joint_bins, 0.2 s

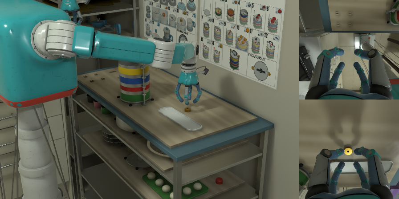R joints 69 36 -72 57 -99 78 -5, 577 -246 64, 0 -1 -100, -78 -63 0, 37, tips 0 -25 123, 25 0 123, 0 25 123, -25 0 123. L joints 98 88 -85 124 -71 85 4, 365 327 300, 1 0 -100, 65 -76 0, 38, tips 0 26 123, 26 0 123, 0 -26 123, -25 0 123. Torso joints 509. Base. Camera -493 -1446 750, 54 74 -39, 80 -60 -2

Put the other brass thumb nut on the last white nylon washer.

124 122 126 120 126 121 126 75 128 128 128 128 128 128 128 128 128 128 128 128 128 128 128 128 128 128 128 77 128 128 128 128 128 128 128 128 128 128 128 128 128 128 128 128
